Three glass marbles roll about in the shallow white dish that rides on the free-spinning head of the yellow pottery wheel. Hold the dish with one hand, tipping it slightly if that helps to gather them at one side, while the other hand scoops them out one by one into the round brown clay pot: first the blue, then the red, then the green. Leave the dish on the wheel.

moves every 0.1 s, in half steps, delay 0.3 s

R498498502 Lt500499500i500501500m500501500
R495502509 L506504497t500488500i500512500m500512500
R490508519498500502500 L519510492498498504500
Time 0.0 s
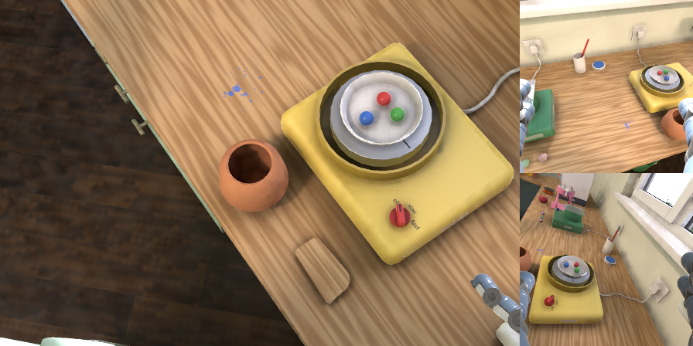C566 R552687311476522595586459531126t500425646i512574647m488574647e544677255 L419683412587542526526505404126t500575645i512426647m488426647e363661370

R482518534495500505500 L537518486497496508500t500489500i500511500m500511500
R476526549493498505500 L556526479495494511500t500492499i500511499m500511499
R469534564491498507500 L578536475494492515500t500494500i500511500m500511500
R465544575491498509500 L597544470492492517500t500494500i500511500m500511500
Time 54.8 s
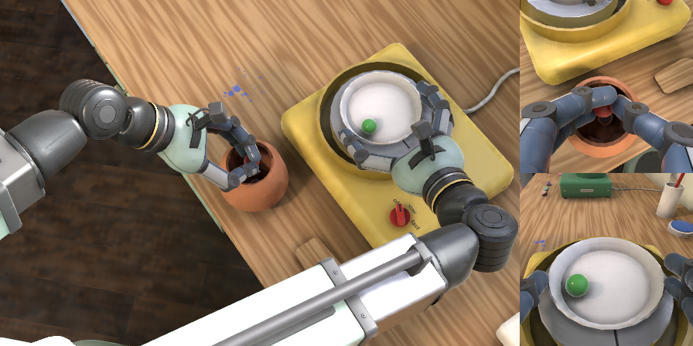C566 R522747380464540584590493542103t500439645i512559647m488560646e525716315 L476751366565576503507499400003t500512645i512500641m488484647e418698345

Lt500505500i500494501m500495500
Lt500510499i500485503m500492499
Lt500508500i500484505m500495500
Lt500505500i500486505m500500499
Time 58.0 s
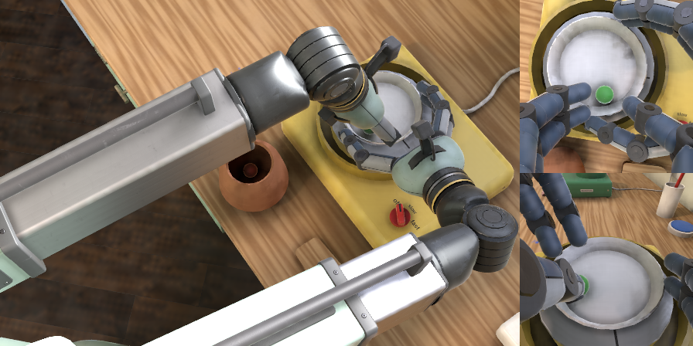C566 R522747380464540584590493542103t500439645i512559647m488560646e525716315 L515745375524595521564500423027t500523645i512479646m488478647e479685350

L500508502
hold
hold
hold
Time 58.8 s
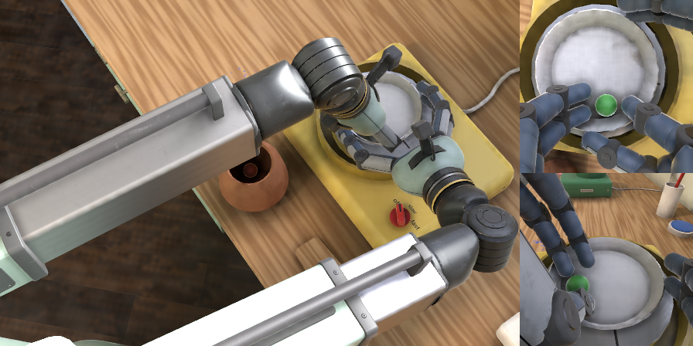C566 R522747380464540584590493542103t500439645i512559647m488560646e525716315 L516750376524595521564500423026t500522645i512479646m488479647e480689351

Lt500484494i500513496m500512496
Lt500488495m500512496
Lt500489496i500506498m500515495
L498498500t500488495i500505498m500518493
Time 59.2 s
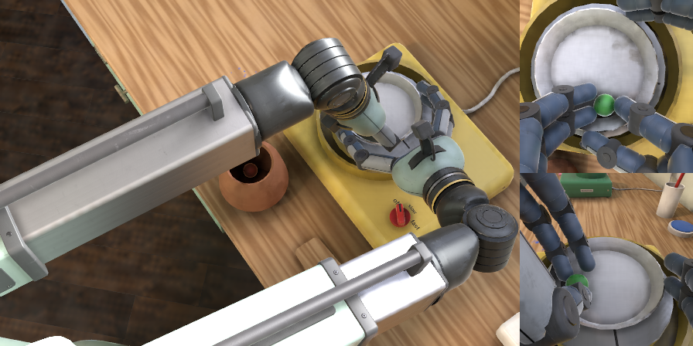C566 R522747380464540584590493542103t500439645i512559647m488560646e525716315 L516750376524595521564500423010t500513643i512488644m488484645e480689351

L498496500t500487495m500519493
L498490500i500504499m500520492
L498480500t500487494i500502500
L496466500t500486494i500501501m500522491
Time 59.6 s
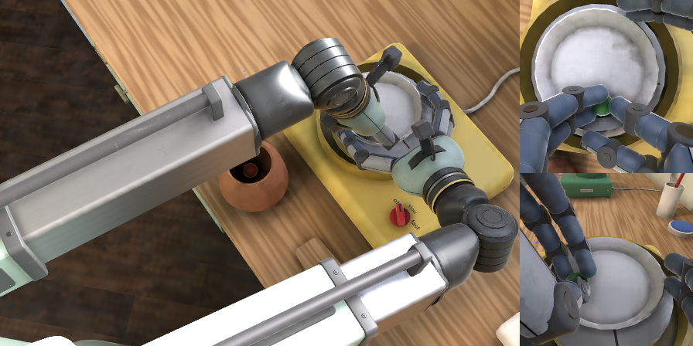C566 R522747380464540584590493542103t500439645i512559647m488560646e525716315 L516750376524595521564500423004t500511643i512494642m488484646e480689351

L494454501t500485493m500523491
L490450499m500523490
L486456498t500484492i500502500m500525489
L488468497
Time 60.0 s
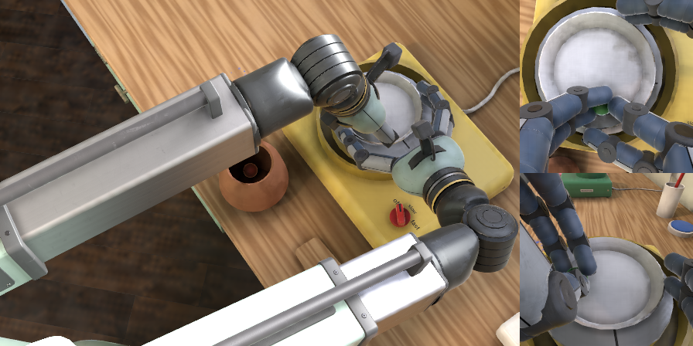C566 R522747380464540584590493542103t500439645i512559647m488560646e525716315 L516747376525595521564500423002t500510643i512497642m488484646e479685350

Lt500488495i500499501m500522491
Lt500492497i500495502m500519492
Lt500497499i500491504m500516494
Lt500500501i500498501m500501501
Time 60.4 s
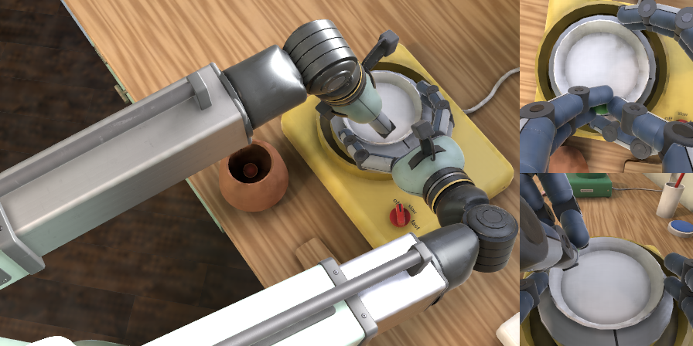C566 R522747380464540584590493542103t500439645i512559647m488560646e525716315 L514740376524595521564500423001t500509643i512498642m488484647e478680350

Lt500499500i500502500
L500500504500498500500t500502503i500501501m500497504
L501502510500494498500t500501503i500501502m500499503
L502506516500490498500i500501502m500500502
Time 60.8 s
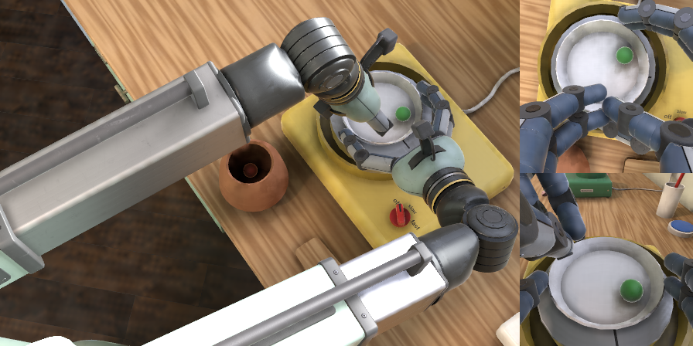C566 R522747380464540584590493542103t500439645i512559647m488560646e525716315 L514740376524595521564500423000t500505642i512492645m488496643e478680350

L501510522500488496500t500499501i500503501m500502501
L501510524500486496500t500494497i500504498m500505498
L500508520500488496500t500484492i500512494m500513494
L500504514500492498500t500476485i500519489m500520489
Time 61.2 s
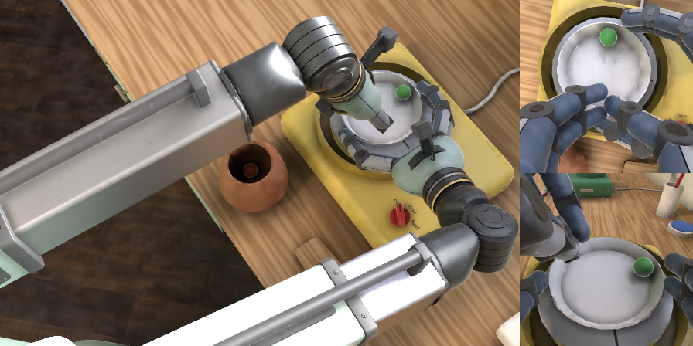C566 R522747380464540584590493542103t500439645i512559647m488560646e525716315 L514741377524595521566500425000t500506645i512494647m488494646e479681351

L499502508t500475484i500520489m500521489
hold
hold
hold
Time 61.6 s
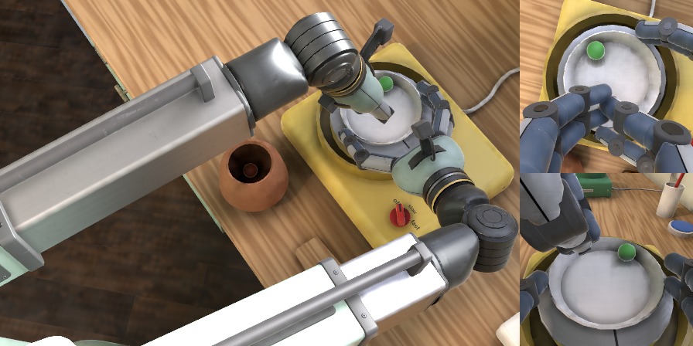C566 R522747380464540584590493542103t500439645i512559647m488560646e525716315 L515742380525594523571498429000t500501643i512498645m488498645e479682353

hold
Lt500479486m500517490
Li500517491
Lt500480486
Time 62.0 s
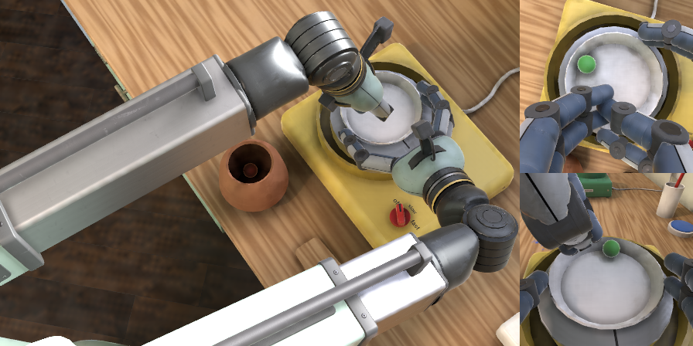C566 R522747380464540584590493542103t500439645i512559647m488560646e525716315 L515743380525594523571498430000t500500643i512498645m488499645e479682353

hold
Lt500480487m500516491
hold
Li500516491
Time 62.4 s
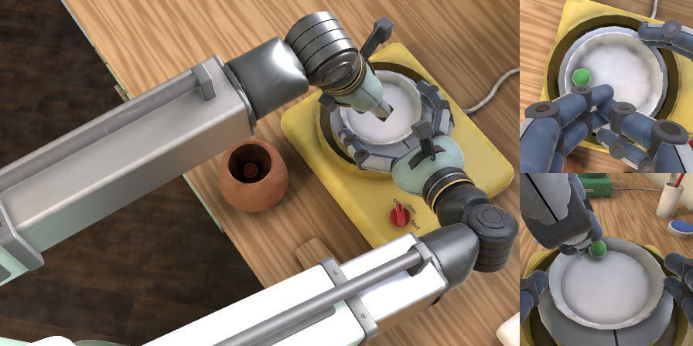C566 R522747380464540584590493542103t500439645i512559647m488560646e525716315 L515742380525594523571499430000t500500643i512498645m488499645e479682353

Lt500481488
hold
hold
Lt500481488
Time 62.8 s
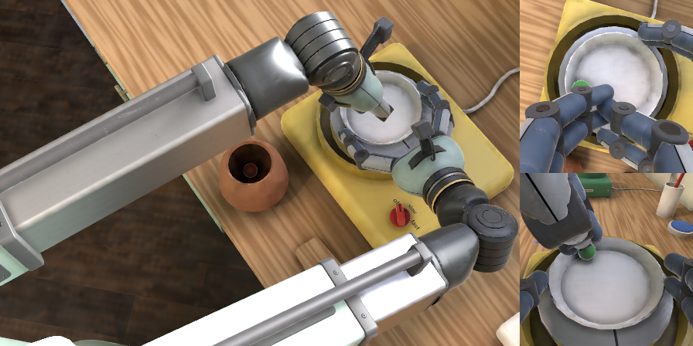C566 R522747380464540584590493542103t500439645i512559647m488560646e525716315 L515742380525594523571499430000t500500643i512498645m488499645e479682353

hold
hold
Li500515492
hold
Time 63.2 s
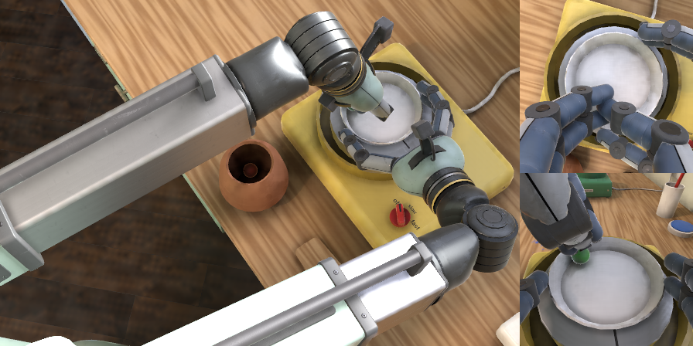C566 R522747380464540584590493542103t500439645i512559647m488560646e525716315 L515742380525594523571499430000t500500643i512498645m488499645e479682353

Lm500515491
hold
hold
Lm500516491
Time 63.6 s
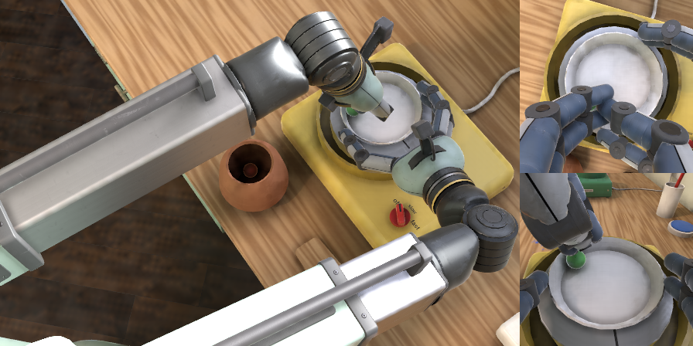C566 R522747380464540584590493542103t500439645i512559647m488560646e525716315 L515742380525594523571499430000t500500643i512498645m488499645e479682353

Li500516491
hold
hold
hold
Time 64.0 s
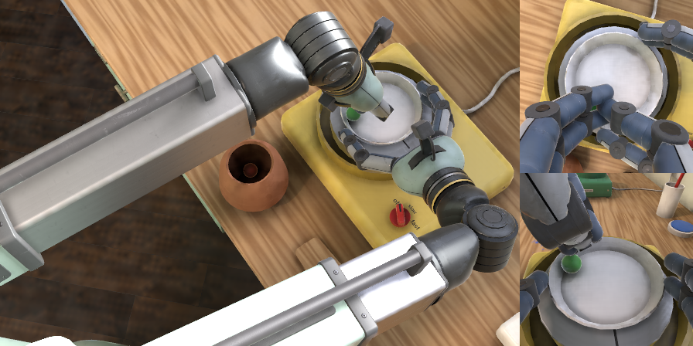C566 R522747380464540584590493542103t500439645i512559647m488560646e525716315 L515742380525594523571499430000t500500643i512498645m488499645e479682353

hold
hold
hold
hold
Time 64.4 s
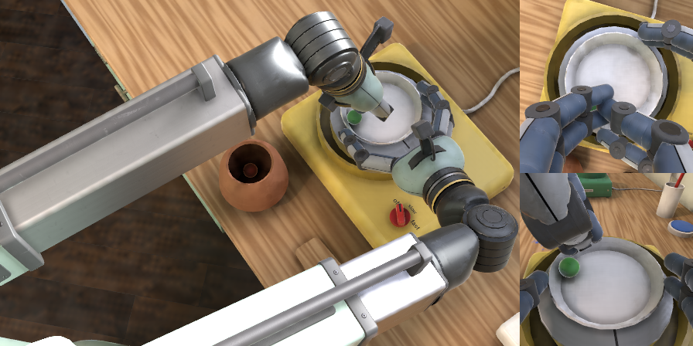C566 R522747380464540584590493542103t500439645i512559647m488560646e525716315 L515742380525594523571499430000t500500643i512498645m488499645e479682353

hold
hold
hold
hold
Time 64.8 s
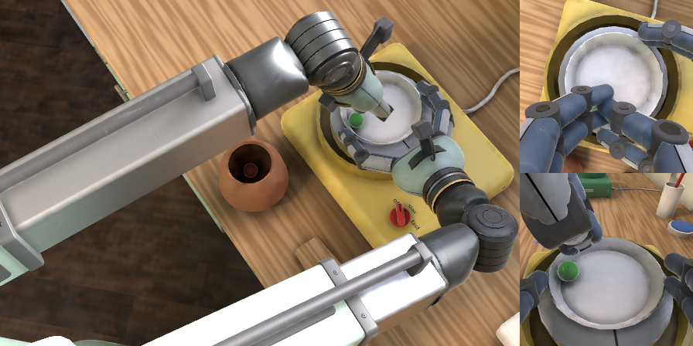C566 R522747380464540584590493542103t500439645i512559647m488560646e525716315 L515742380525594523571499430000t500500643i512498645m488499645e479682353

hold
hold
hold
hold
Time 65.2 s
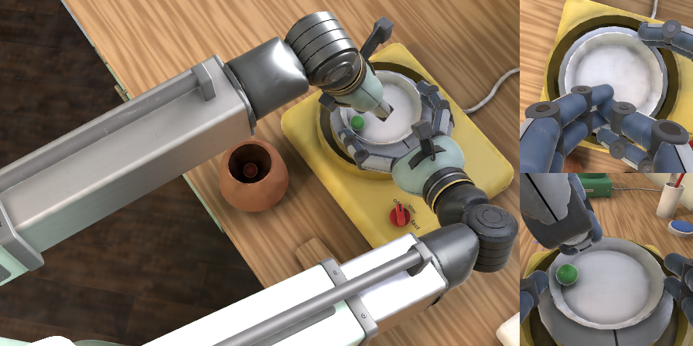C566 R522747380464540584590493542103t500439645i512559647m488560646e525716315 L515742380525594523571499430000t500500643i512498645m488499645e479682353

hold
hold
hold
hold
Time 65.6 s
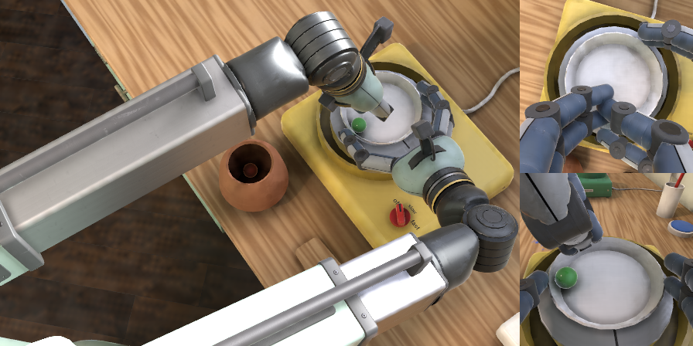C566 R522747380464540584590493542103t500439645i512559647m488560646e525716315 L515742380525594523571499430000t500500643i512498645m488499645e479682353

hold
L500496504500506498500
L503496508502512498500
L507496511502522496500
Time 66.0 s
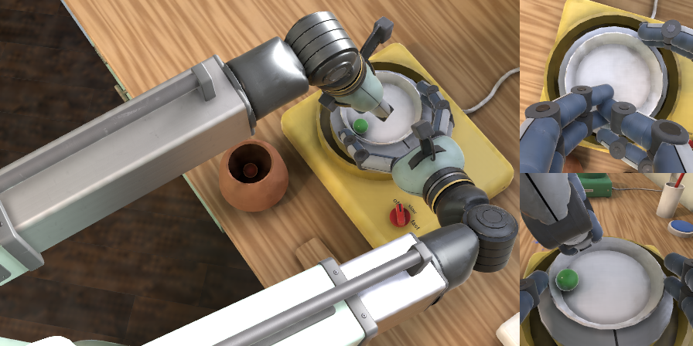C566 R522747380464540584590493542103t500439645i512559647m488560646e525716315 L515742380525594523571499430000t500500643i512498645m488499645e479682353

L510498513501528494500
L512498517503536492500
L512496519503542490500
L515494520505546489500
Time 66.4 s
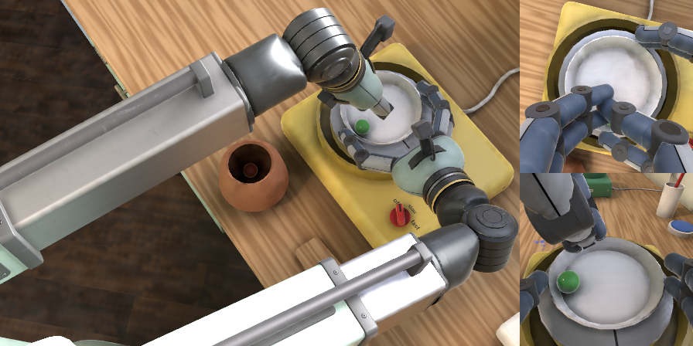C566 R522747380464540584590493542103t500439645i512559647m488560646e525716315 L516742382528594521565498424000t500500643i512498645m488499645e478682356

L515494520505546489500
L515496520505546489500
L513498523505546489500
L515500520503544490500
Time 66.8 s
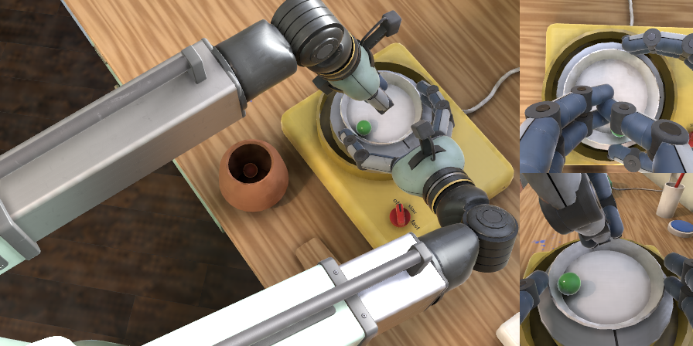C566 R522747380464540584590493542103t500439645i512559647m488560646e525716315 L519742385537592515545497411000t500500643i512498645m488499645e475683361

L514500518503540490500
L512498515503536492500
L510498513503530494500
L507498511502524496500
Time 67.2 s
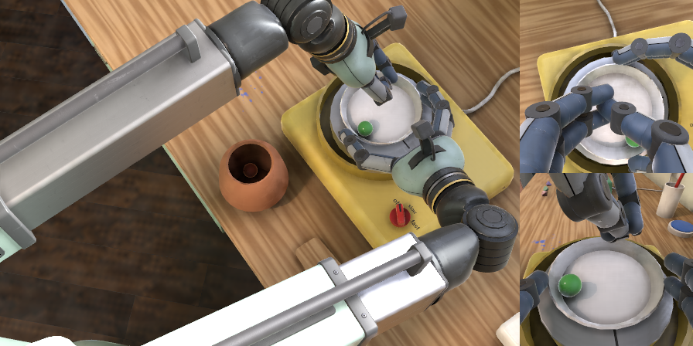C566 R522747380464540584590493542103t500439645i512559647m488560646e525716315 L522742388545589507521497402000t500500643i512498645m488499645e474685369

L505498509502516496500
hold
L500498502500504498500
hold
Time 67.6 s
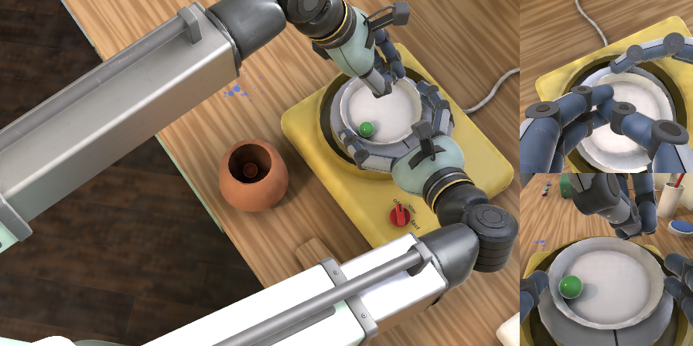C566 R522747380464540584590493542103t500439645i512559647m488560646e525716315 L524742390548587500504498400000t500500643i512498645m488499645e474685374

hold
hold
hold
hold
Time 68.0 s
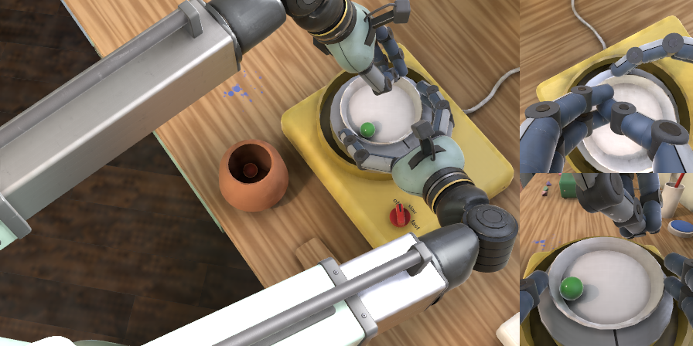C566 R522747380464540584590493542103t500439645i512559647m488560646e525716315 L525742390549587499501498400000t500500643i512498645m488499645e474685374

hold
hold
hold
hold
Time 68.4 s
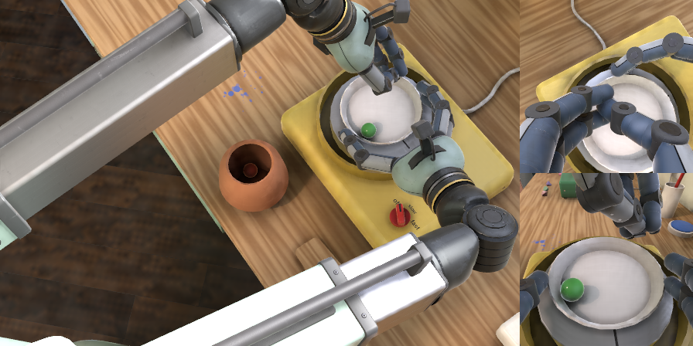C566 R522747380464540584590493542103t500439645i512559647m488560646e525716315 L525742390549587499501498400000t500500643i512498645m488499645e474686374

L492510501
L486522502
L482530502
L482532502
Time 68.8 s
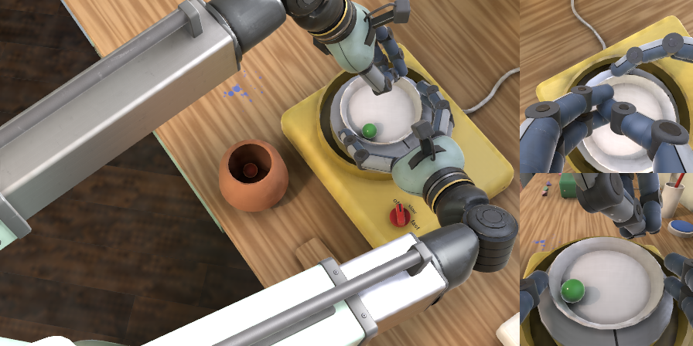C566 R522747380464540584590493542103t500439645i512559647m488560646e525716315 L525742390549587499501498400000t500500643i512498645m488499645e474686374

L484530500
L488526499
L492522501
L496518502
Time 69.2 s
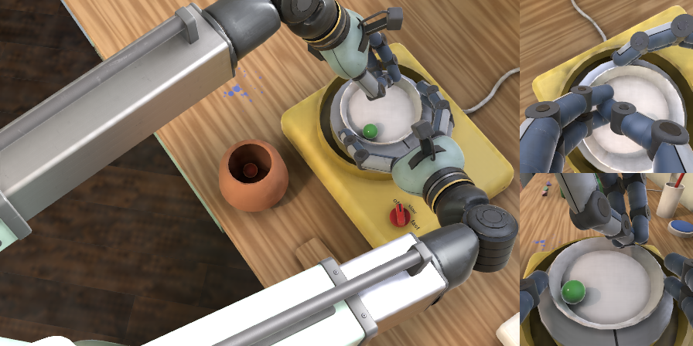C566 R522747380464540584590493542103t500439645i512559647m488560646e525716315 L522747391549587499501498400000t500500643i512498645m488499645e471690374

hold
L498506500
L498506500500502500500
hold
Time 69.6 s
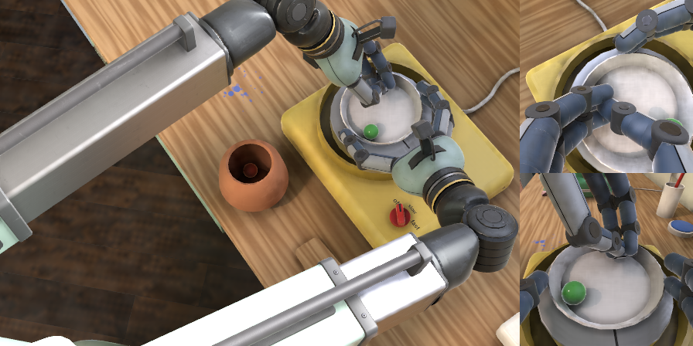C566 R522747380464540584590493542103t500439645i512559647m488560646e525716315 L521750391550587499501498400000t500500643i512498645m488499645e471693374

L498506500
hold
hold
hold
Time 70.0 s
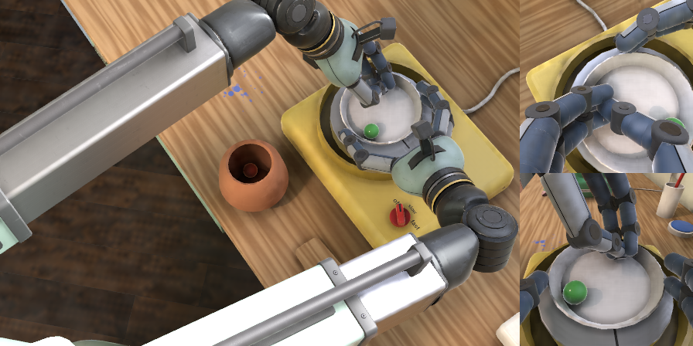C566 R522747380464540584590493542103t500439645i512559647m488560646e525716315 L521750391550587499500499400000t500500643i512498645m488499645e471693374

hold
hold
hold
hold
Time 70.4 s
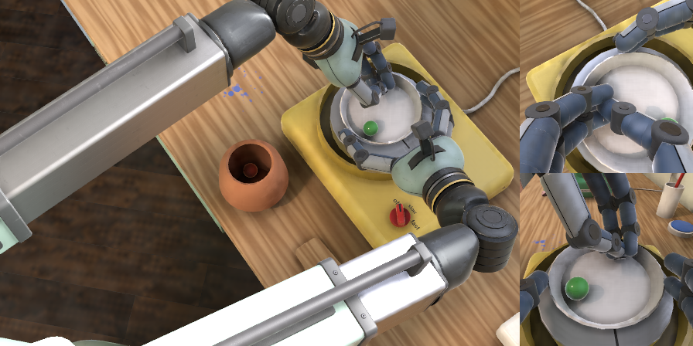C566 R522747380464540584590493542103t500439645i512559647m488560646e525716315 L521751391549587499500499400000t500500643i512498645m488499645e471693374

L498488500
L498470500
L500452500
L500444500
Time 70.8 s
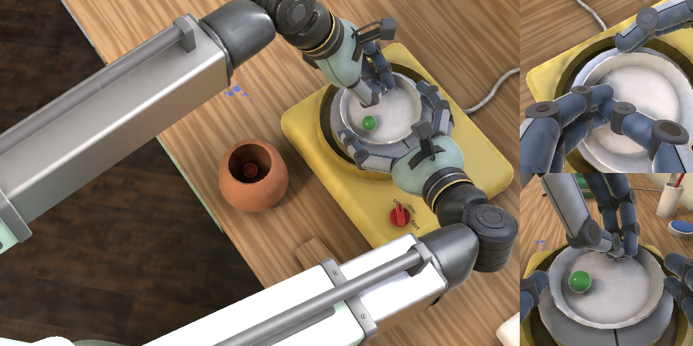C566 R522747380464540584590493542103t500439645i512559647m488560646e525716315 L521750391549587499500499400000t500500643i512498645m488499645e471693374

L498460500
L498478500
hold
hold
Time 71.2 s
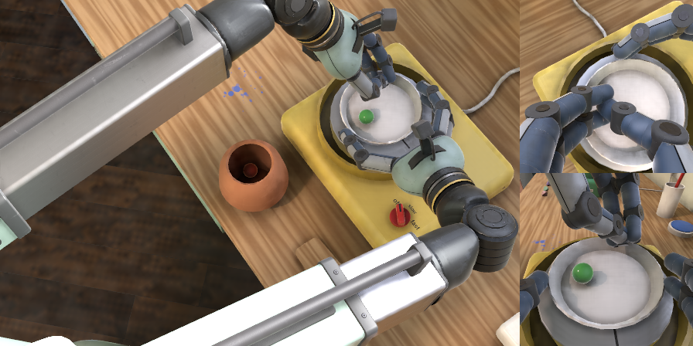C566 R522747380464540584590493542103t500439645i512559647m488560646e525716315 L521744391549587499500499400000t500500643i512498645m488499645e471687374

hold
hold
L496496500502504500500t500486490i500512493m500512493
L494496501504510502500t500501497i500498498m500498498
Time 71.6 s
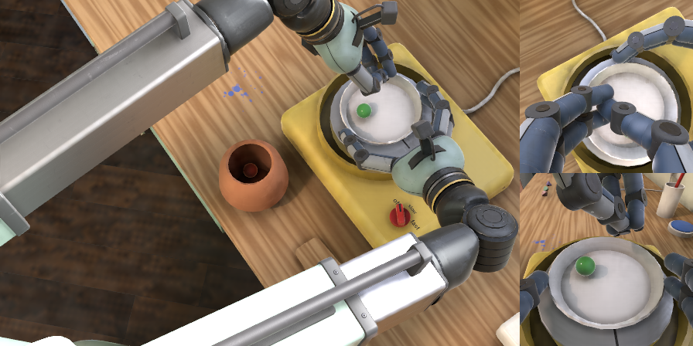C566 R522747380464540584590493542103t500439645i512559647m488560646e525716315 L521742391549587499500498400000t500500643i512498645m488499645e471686374

L490494499506520503500t500517502i500485501m500484501
L486494498508528503500t500521503i500482502m500483502
L482494498511534505500i500483503m500482503
L480494500513540505500
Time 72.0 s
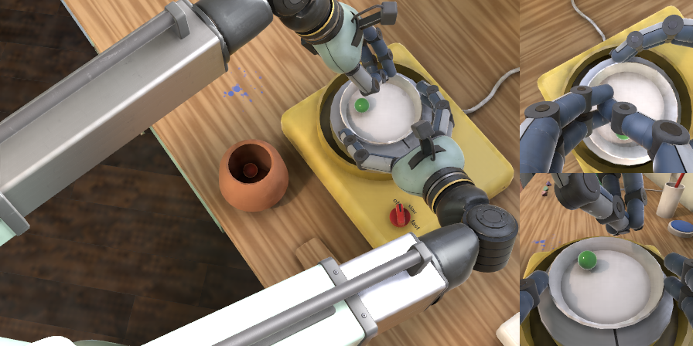C566 R522747380464540584590493542103t500439645i512559647m488560646e525716315 L520742391549587498495500400000t500503642i512495644m488496644e470685375

L478494501513544507500
L478494501515546506500m500498500
L478494501515546506500
L480494500513544505500
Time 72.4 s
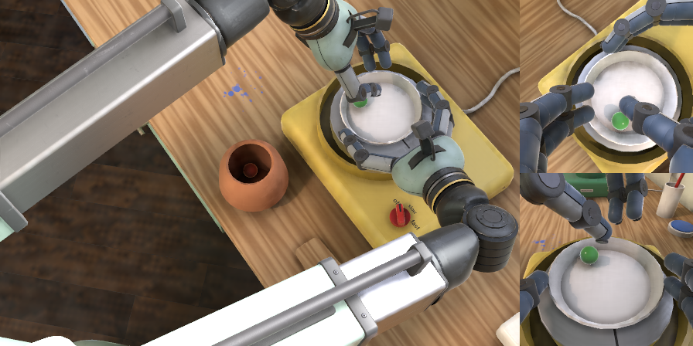C566 R522747380464540584590493542103t500439645i512559647m488560646e525716315 L518741390545589494474507404026t500522645i512479647m488479647e469684377

L480494500513542505500
L482494500511538505500
L484494500511532505500
L486494502508526503500
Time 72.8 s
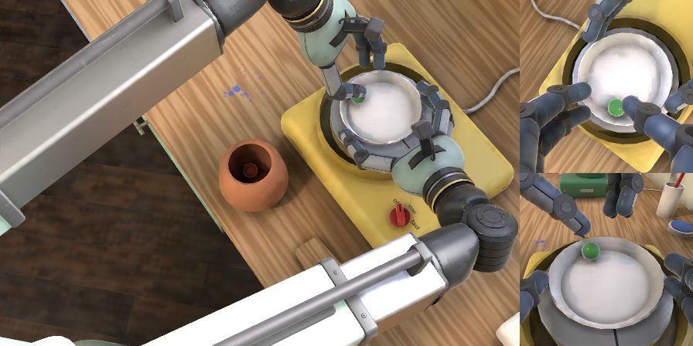C566 R522747380464540584590493542103t500439645i512559647m488560646e525716315 L515741390541591490452512413026t500522646i512479647m488479647e469683379

L490496501506520503500
L492496501504514502500
hold
L496498500500504500500
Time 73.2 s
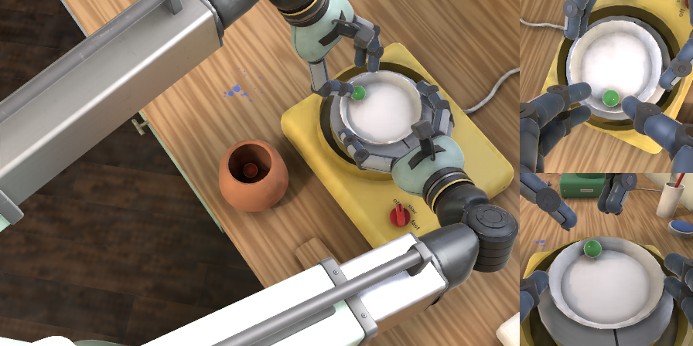C566 R522747380464540584590493542103t500439645i512559647m488560646e525716315 L512740390537592489437516424026t500522646i512479647m488479647e469681380

L498498500500502500500
hold
hold
hold
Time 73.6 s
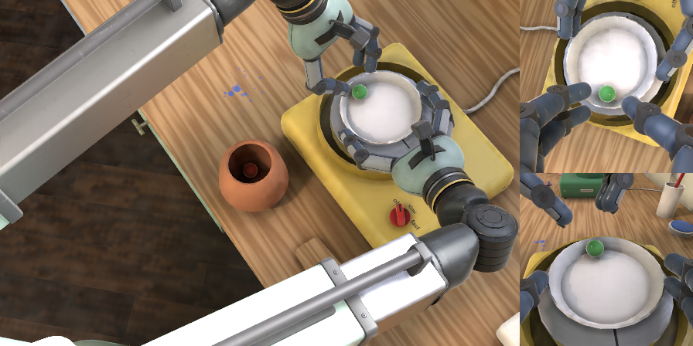C566 R522747380464540584590493542103t500439645i512559647m488560646e525716315 L512740391536593488433516427026t500522646i512479647m488479647e469681380

hold
hold
hold
hold
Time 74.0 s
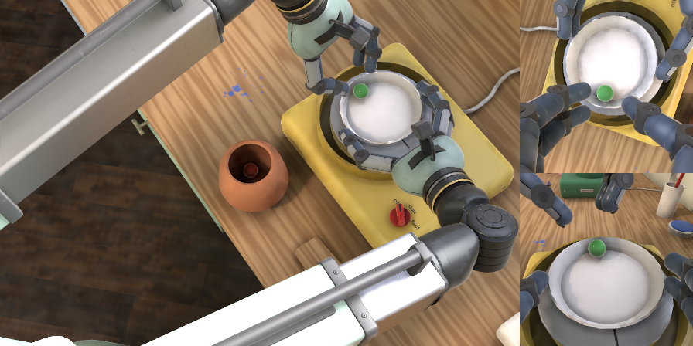C566 R522747380464540584590493542103t500439645i512559647m488560646e525716315 L512740390536593488433516427026t500522646i512479647m488479647e469681380

hold
hold
hold
hold
